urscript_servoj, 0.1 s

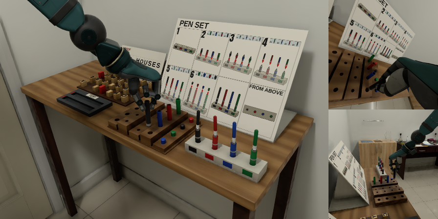R joints 12 23 121 -1 0, 571 -97 917, 0 0 -100, 98 -22 0, 1, tips 16 34 124, 16 56 126, 7 45 64. Torso joints 605. Camera 322 -692 1257, 39 78 -48, 88 -48 -7
servoj([0.2174, 0.3938, 2.1119, -0.0136, 0.0036])
rq_move(251)
set_thumb([0.016, 0.034, 0.124])
set_index([0.016, 0.056, 0.126])
set_middle([0.007, 0.045, 0.064])
set_torso([0.605])

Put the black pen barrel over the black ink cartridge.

servoj([0.2265, 0.3229, 2.0730, 0.0974, -0.0037])
rq_move(255)
set_thumb([0.016, 0.047, 0.120])
set_index([0.018, 0.044, 0.121])
set_middle([0.007, 0.045, 0.062])
